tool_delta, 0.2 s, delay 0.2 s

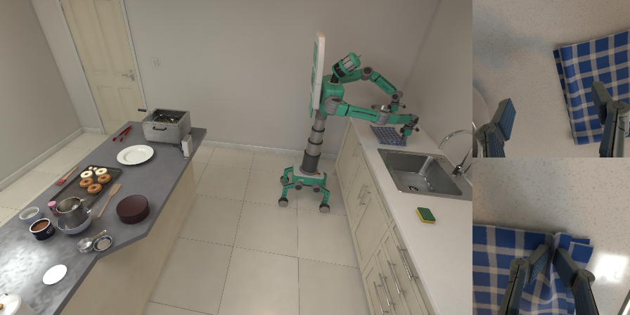R 1443 1091 1785, 5 100 -1, -26 0 -97, 8. L 1464 1007 2080, 10 99 -2, -19 0 -98, 90. Base. Camera 1107, 1 58 81, 100 -1 0

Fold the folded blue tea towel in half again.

R500504500500500500513 L500500500 B500500500
